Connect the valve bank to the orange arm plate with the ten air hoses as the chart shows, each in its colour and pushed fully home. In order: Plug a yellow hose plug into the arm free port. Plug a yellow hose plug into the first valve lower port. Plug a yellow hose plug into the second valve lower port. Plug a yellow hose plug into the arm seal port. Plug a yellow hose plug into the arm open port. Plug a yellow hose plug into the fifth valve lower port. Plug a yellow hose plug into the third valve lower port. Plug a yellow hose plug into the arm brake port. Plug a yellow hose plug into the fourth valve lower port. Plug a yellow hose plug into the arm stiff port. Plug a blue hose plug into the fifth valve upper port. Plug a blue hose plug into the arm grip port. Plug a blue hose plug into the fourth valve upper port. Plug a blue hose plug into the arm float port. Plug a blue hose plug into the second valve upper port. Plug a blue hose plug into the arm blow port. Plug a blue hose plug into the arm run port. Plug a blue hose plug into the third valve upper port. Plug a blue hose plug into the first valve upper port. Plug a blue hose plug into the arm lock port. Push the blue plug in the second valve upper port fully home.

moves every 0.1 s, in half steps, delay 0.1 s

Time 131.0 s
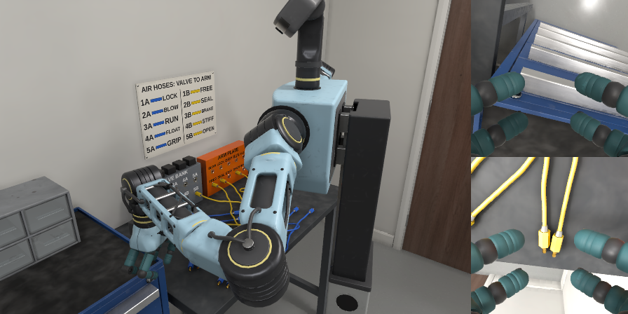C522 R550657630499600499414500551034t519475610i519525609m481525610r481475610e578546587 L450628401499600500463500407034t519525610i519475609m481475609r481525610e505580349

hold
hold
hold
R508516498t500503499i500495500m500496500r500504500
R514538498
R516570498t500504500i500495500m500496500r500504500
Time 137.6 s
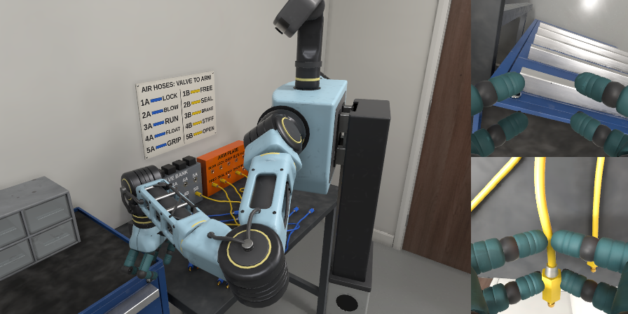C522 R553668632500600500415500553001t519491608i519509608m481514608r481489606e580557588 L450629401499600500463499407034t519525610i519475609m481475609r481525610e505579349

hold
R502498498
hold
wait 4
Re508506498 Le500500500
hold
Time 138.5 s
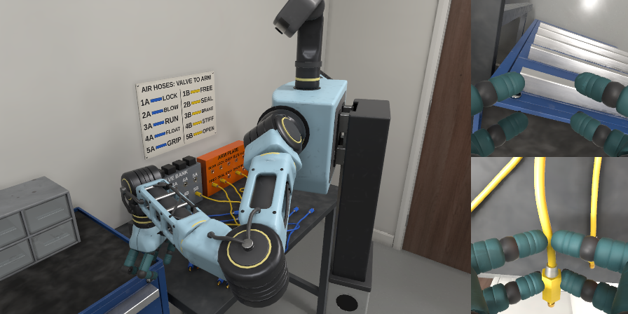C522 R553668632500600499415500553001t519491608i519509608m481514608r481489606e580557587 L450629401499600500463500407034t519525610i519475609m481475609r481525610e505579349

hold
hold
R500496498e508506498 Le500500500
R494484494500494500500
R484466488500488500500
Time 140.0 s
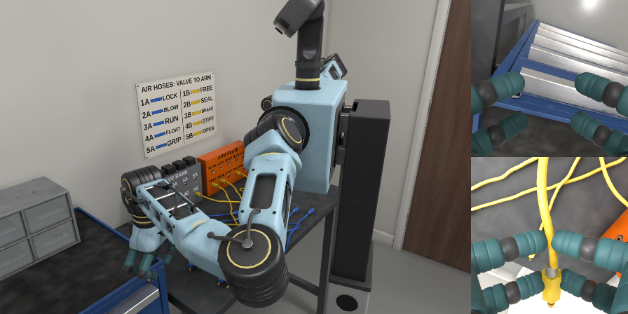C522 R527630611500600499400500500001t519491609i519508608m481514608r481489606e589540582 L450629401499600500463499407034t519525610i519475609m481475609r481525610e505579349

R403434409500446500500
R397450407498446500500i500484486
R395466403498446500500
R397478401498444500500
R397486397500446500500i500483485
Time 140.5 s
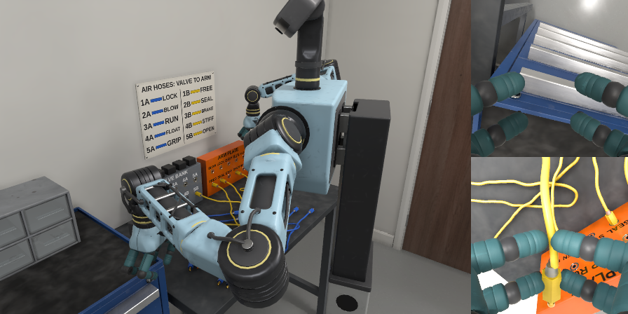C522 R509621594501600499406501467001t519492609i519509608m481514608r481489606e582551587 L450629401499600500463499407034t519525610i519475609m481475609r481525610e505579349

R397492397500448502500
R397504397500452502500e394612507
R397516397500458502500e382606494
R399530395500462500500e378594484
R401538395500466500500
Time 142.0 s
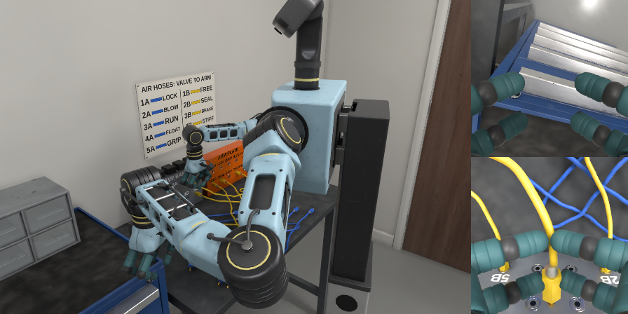C522 R455651539503600500439502421000t519492608i519508608m481514608r481489606e525595566 L450629401499600500463500407034t519525610i519475609m481475609r481525610e506580349

R462602495
R470590508
R480566512
R490544514
R496524510
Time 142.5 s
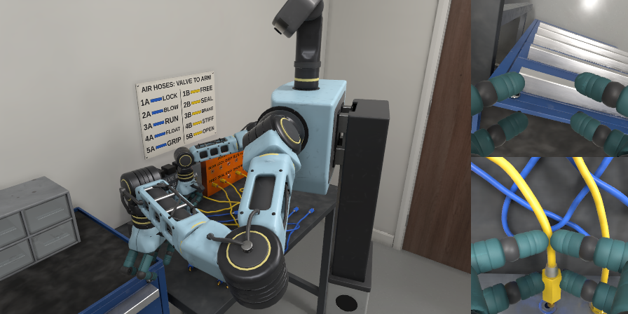C522 R447669538503600500439502420000t519492608i519508608m481514608r481489606e519598557 L450629401499600500463500407034t519525610i519475609m481475609r481525610e506580349

hold
R502504504498500502500
hold
hold
hold
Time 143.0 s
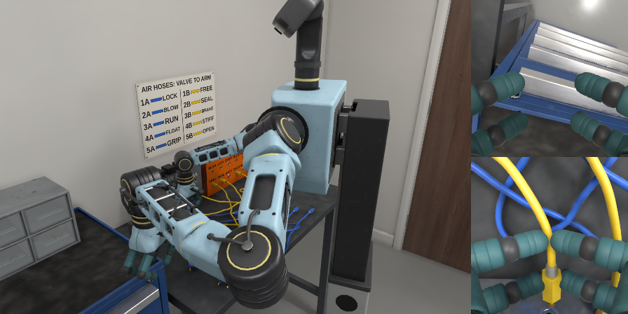C522 R447671539502600499439501421000t519492608i519508608m481514608r481489606e519598556 L450629401499600500463500407034t519525610i519475609m481475609r481525610e506580349

R498498508498502498500
R492498514496502496500
R486496516
R484496516
R484498516
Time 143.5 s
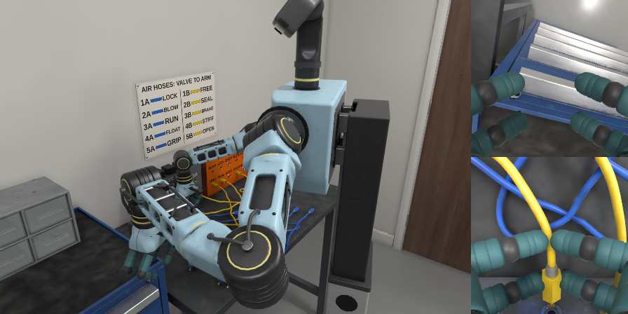C522 R445671541503600498439500421000t519492608i519508608m481514608r481489606e517597555 L450629401499600500463500407034t519525610i519475609m481475609r481525610e506580349

R486498516
R484498516500500500500
R482498518
R482498518
R484500518
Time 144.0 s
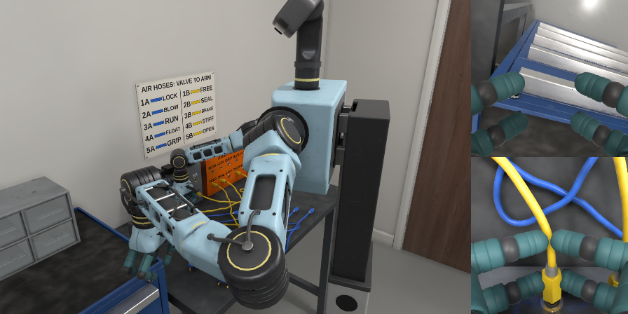C522 R442671543504600497439500421000t519492608i519508608m481514608r481489606e513596552 L450629401499600500463500407034t519525610i519475609m481475609r481525610e506580349

R486498516
hold
R498498506
R504498502
hold
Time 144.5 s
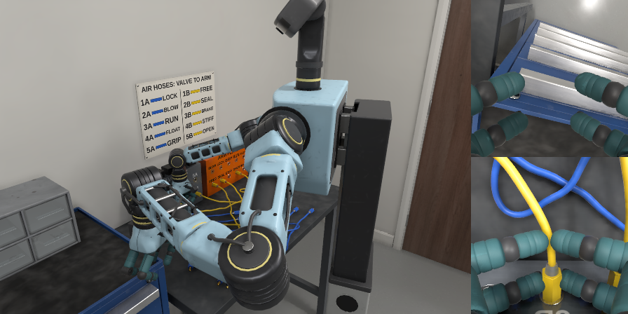C522 R441671544503600498439500421000t519492608i519508609m481514609r481490606e513595552 L450629401499600500463500407034t519525610i519475609m481475609r481525610e505579349

R504498502
hold
hold
hold
hold
Rt500509493i500486487m500485488r500511492
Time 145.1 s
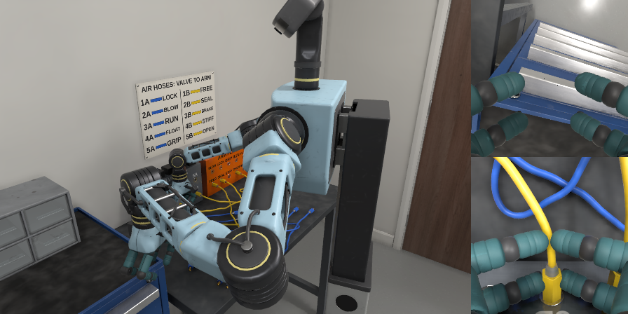C522 R441671544503600498439500421001t519492608i519509609m481514609r481489606e513595552 L450629401499600500463500407034t519525610i519475609m481475609r481525610e506580349

Rt500499497i500497494m500494494r500502498
Rt500488501i500511500m500507500r500490503
Rt500485502i500516501m500511501r500486504
Rt500484502i500517502m500512501r500485504
Rt500492501i500510501m500508501r500491502
Rm500503500r500497500
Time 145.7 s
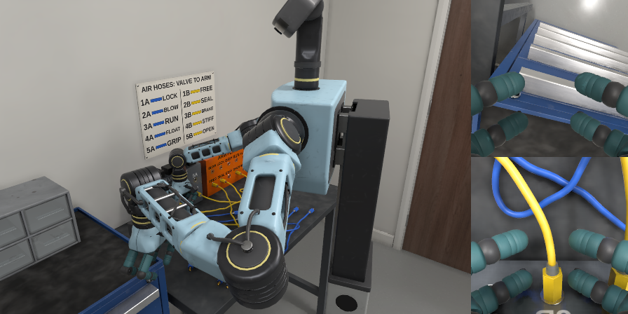C522 R441671544503600498439500421033t519475609i519524609m481525609r481475610e513595552 L450629401499600500463500407034t519525610i519475609m481475609r481525610e506580349

Ri500501500
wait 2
R504494500
R506484496
R514464492
R526444486
R544432485500508502500
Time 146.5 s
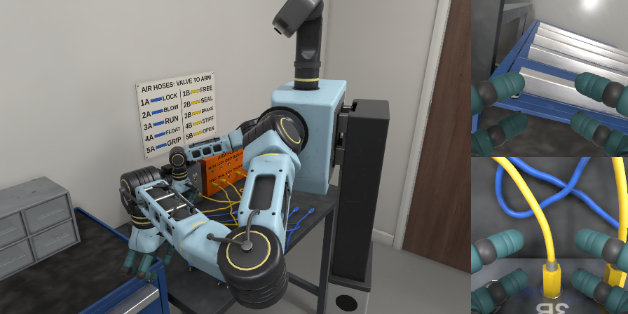C522 R442667543503600498439500421034t519475609i519525609m481525609r481475609e515595555 L450629401499600500463500407034t519525610i519475609m481475609r481525610e506580349

R566432491500520502500
R588446509500536502500
R606464531500552500500
R619478548500564498500
R625488556500572498500
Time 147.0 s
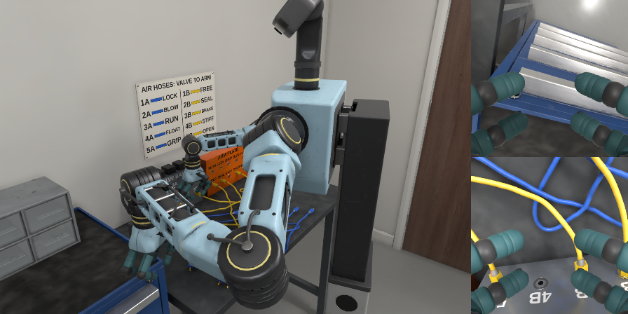C522 R458657545501600498421499439034t519475609i519525609m481525609r481475609e532597569 L450629401499600500463500407034t519525610i519475609m481475609r481525610e506580349

R629490560500574498500
R633492560500576498500
R637490562500576498500
R637492562500576498500
R633492564500576498500
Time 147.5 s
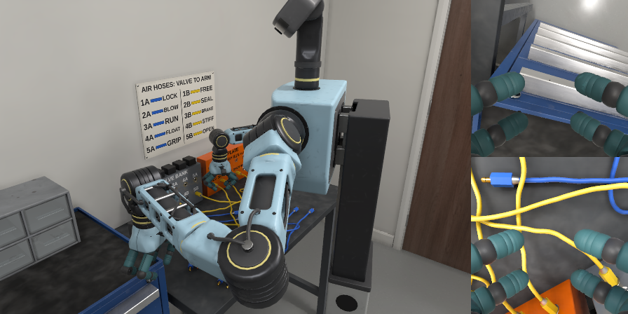C522 R484655558499600498401499486034t519475609i519525609m481525609r481475609e558592580 L450629401499600500463500407034t519525610i519475609m481475609r481525610e506580349

R629492562500576498500
R625492560500576498500
R621490558500574498500
R609490551500564498500
R587490539500550498500
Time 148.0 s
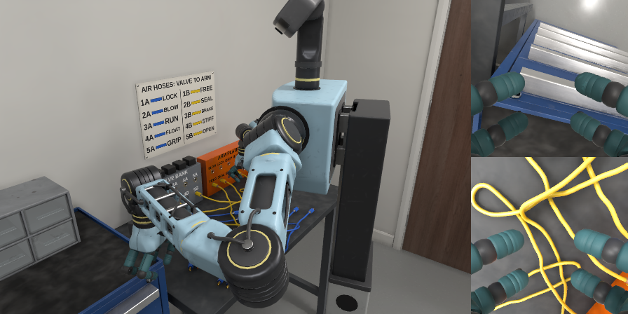C522 R508654570499600499407499536034t519475609i519525609m481525609r481475609e577569587 L450629401499600500463500407034t519525610i519475609m481475609r481525610e505580349

R558492525500532498500
R532494514
hold
hold
hold
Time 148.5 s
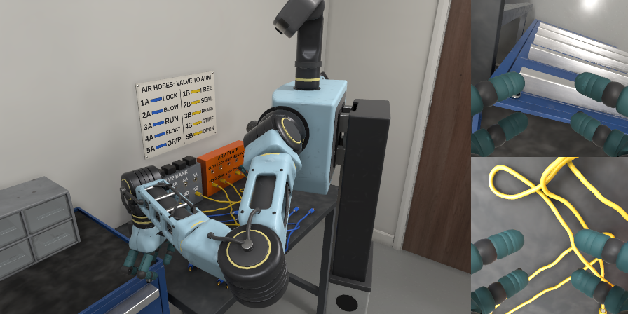C522 R515653573499600499413500549034t519475609i519525609m481525609r481475609e579558588 L450629401499600500463500407034t519525610i519475609m481475609r481525610e505580349

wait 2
B500499499
B504491495
B510477488
R502502506498502500500 B516464481
B519456476
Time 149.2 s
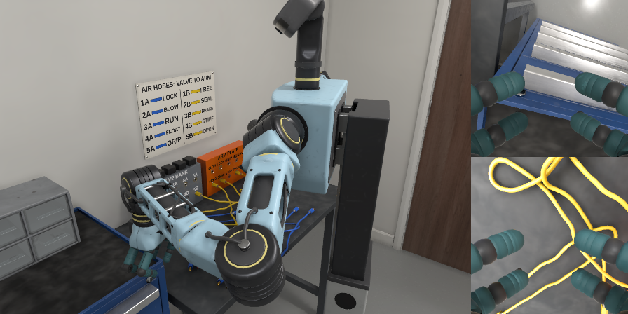C522 R518652579499600500414500551034t519475609i519525609m481525609r481475609e583558596 L449629408499600501461500408034t519525610i519475609m481475609r481525610e501579359

B519455476
B516462480
B510476487
R502492484
hold
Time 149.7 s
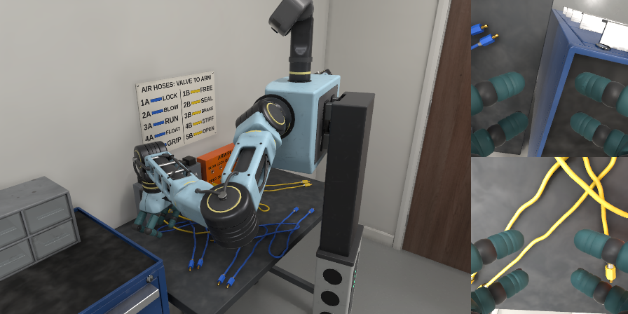C522 R526654605499600498418501557034t519475609i519525609m481525609r481475609e591558612 L445628440499600499455499411034t519525610i519475609m481475609r481525610e496580380

hold
hold
hold
hold
hold
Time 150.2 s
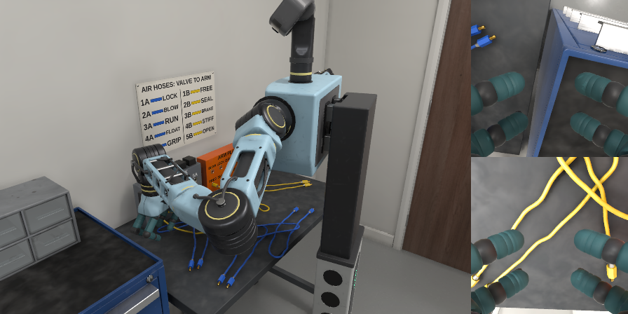C522 R525653603500600498418500557034t519475609i519525609m481525609r481475609e591558611 L445629437499600500455500411034t519525610i519475609m481475609r481525610e495580380

hold
hold
hold
hold
hold
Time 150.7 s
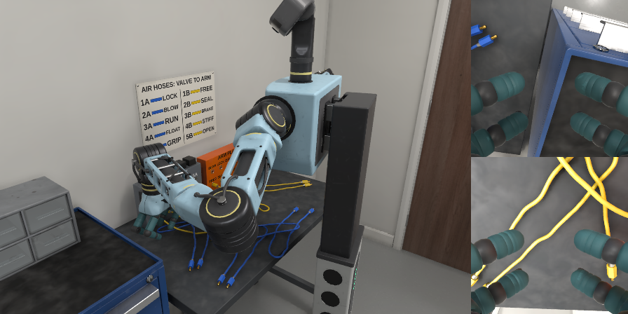C522 R526653602499600499418500557034t519475609i519525609m481525609r481475609e591558611 L445629437499600500455500411034t519525610i519475609m481475609r481525610e495580380

hold
R504500512
R506502528
R511506556
R515510582
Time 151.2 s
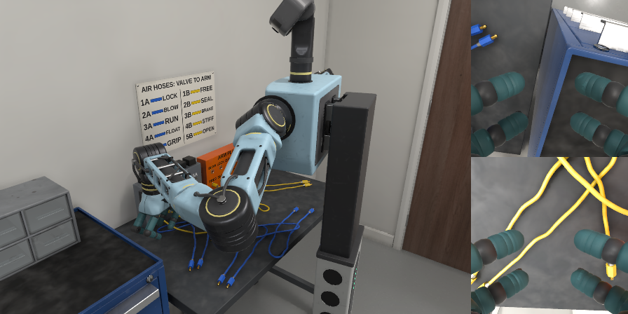C522 R526653605499600498418500557034t519475609i519525609m481525609r481475609e591557611 L445629437499600500455500411034t519525610i519475609m481475609r481525610e495580380

R519512602
R524512614502500500500
R524512614
R523512608
R517512588
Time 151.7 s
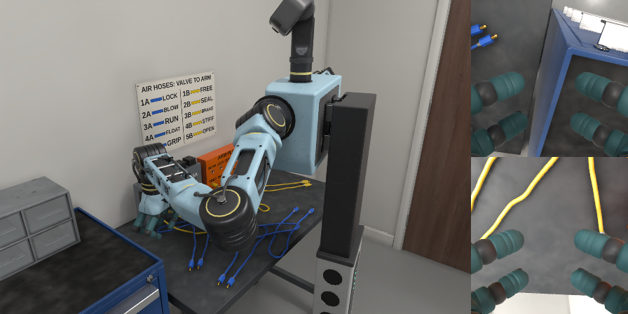C522 R529656626500600498418501557034t519475609i519525609m481525609r481475609e591558611 L445629437499600500455500411034t519525610i519475609m481475609r481525610e495580380

R513508564
R507504538
hold
hold
hold
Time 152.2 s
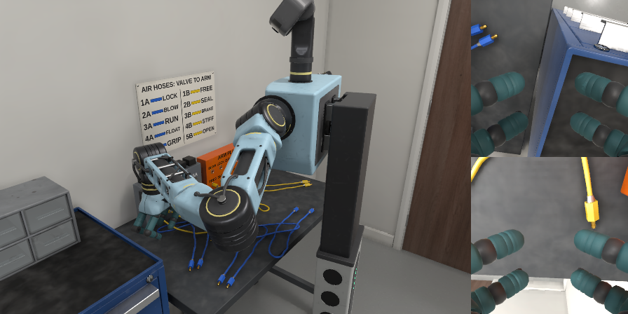C522 R531657636500600499418500557034t519475609i519525609m481525609r481475609e590561611 L445629437499600500455500411034t519525610i519475609m481475609r481525610e495580380

hold
R500506514502498500500t500502499i500497499m500497499r500503499
R496516530502496500500t500506497i500491496m500491496r500509496
R485530546t500502499i500496499m500496499r500504499
R471544554t500507497i500490495m500490495r500510495
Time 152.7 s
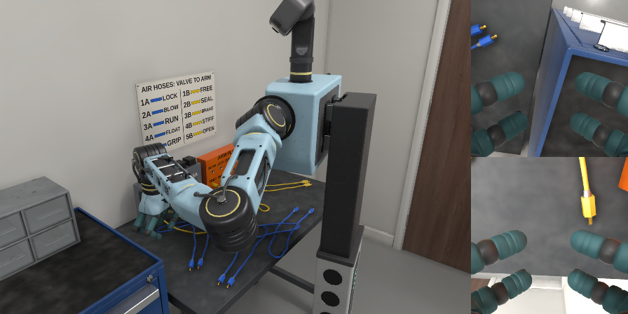C522 R530660641500600499417500556025t519478608i519519607m481519607r481481607e590566611 L445629437499600500455500411034t519525610i519475609m481475609r481525610e495580380

R459558553t500501500i500499500m500499500r500501500
R455568543t500505498i500493497m500493497r500507497
R464580526502498500500t500498502i500505503m500505503r500495503
R478588514i500505503r500495503
R492580504
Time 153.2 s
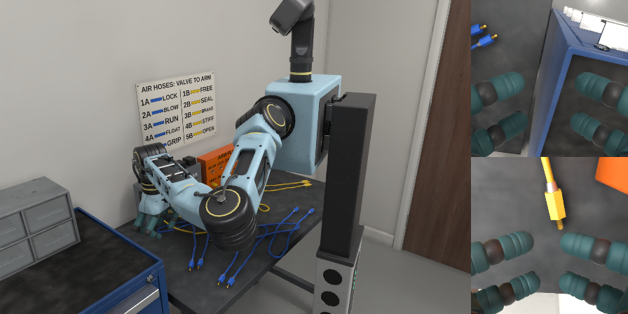C522 R523673648500600498417501555022t519480608i519518607m481518607r481482607e579585608 L445629437499600500455500411034t519525610i519475609m481475609r481525610e495580380

R502564498
R514540490i500501501m500501501r500499501
R526520480
R538506473
R546502467
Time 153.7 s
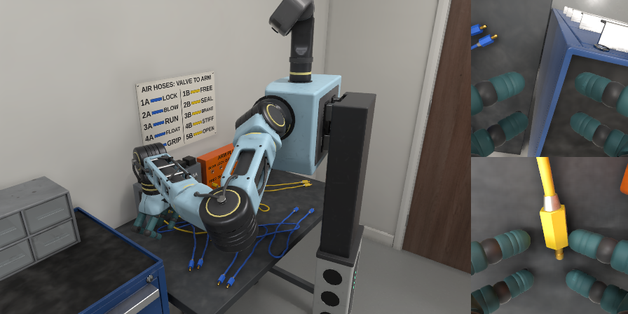C522 R527682646500600500416500555026t519479609i519521609m481521609r481479609e579589606 L445629437499600500455500411034t519525610i519475609m481475609r481525610e495580380

R548502465
R548502465
R544502469
R536502476
R524502484
